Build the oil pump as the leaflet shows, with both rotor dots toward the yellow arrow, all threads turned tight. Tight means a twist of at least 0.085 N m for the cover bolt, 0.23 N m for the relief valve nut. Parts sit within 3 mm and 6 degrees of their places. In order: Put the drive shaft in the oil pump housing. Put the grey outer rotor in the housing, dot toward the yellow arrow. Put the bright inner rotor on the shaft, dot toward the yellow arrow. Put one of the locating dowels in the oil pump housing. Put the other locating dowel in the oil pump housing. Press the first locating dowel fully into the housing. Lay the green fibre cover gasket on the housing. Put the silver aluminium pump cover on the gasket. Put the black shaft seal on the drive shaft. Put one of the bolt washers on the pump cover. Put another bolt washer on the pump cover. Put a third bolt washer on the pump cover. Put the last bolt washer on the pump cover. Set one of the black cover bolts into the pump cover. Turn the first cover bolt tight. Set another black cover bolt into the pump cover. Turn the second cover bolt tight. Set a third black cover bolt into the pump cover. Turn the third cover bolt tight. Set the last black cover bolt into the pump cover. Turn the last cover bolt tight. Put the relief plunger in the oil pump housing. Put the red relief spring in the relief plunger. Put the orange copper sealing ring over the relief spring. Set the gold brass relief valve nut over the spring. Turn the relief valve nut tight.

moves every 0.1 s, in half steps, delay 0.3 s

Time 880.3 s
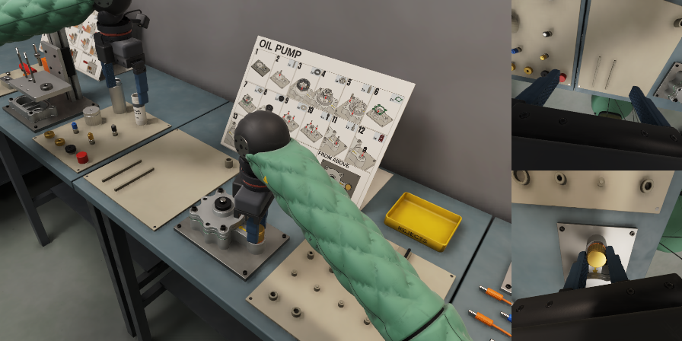C538 R503640383499600500462500408028e568626284 L428607458499600499576500435110e308584446

hold
hold
hold
hold
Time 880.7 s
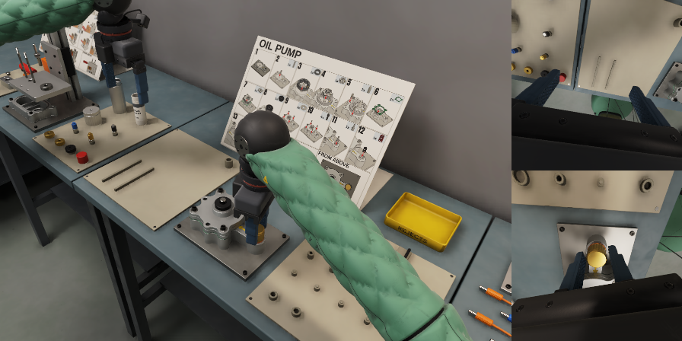C538 R503640383499600500461500408044e568626284 L428607458499600499576500435110e308584446

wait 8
R499496496500490500500
R499496498500466500500
R499498498502446501500
R501498498502438501500
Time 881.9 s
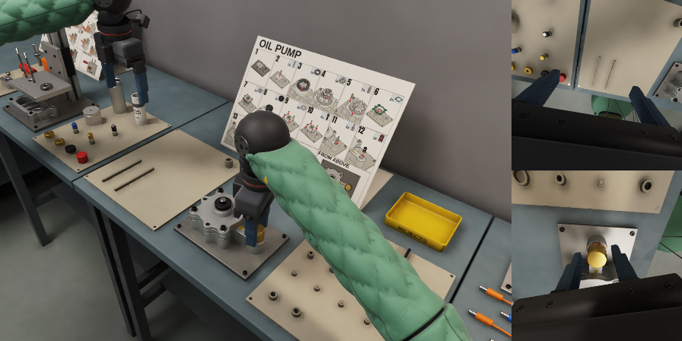C538 R503640383499600500464499407044e568625284 L428607458499600499576500435110e308584446

R501498498502436501500
R501496498500434500500
R499496498500434500500
R499496498502436501500
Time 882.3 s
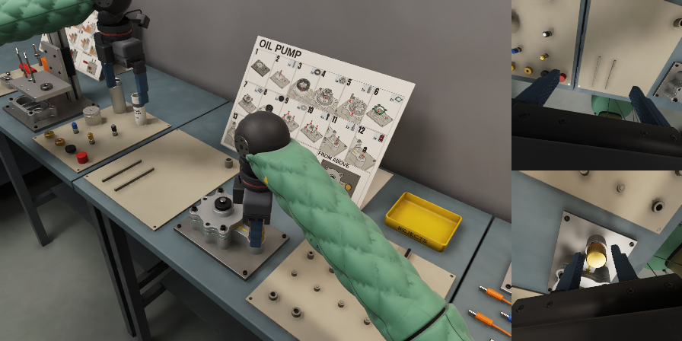C538 R504640383499600500505500400044e569625283 L428607458499600499576500435110e308584446

R499498498502436501500
R501498498501436498500
R499498498501434498500
R499498498502436501500
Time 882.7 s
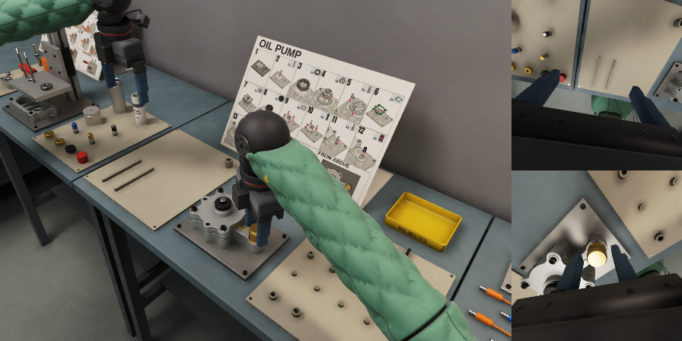C538 R504640383499600500549501413044e569624283 L428607458499600499576500435110e308584446

R501498498502436501500
R501496498500436500500
R501496498500436500500
R501496498500436500500
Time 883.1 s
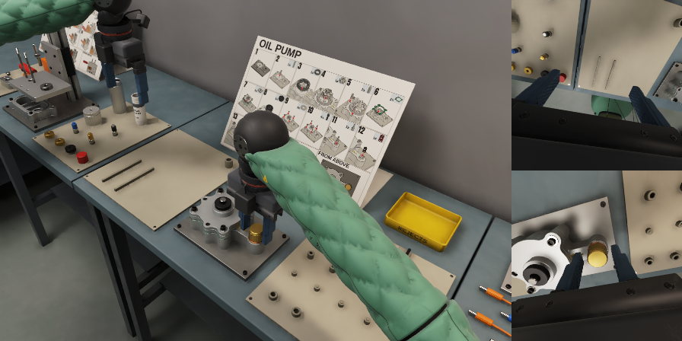C538 R504640384499600500583501445044e569623283 L428607458499600499576500435110e308584446

R501498498502436501500
R499498498502436501500
R499498496502436501500
R501496496500434500500
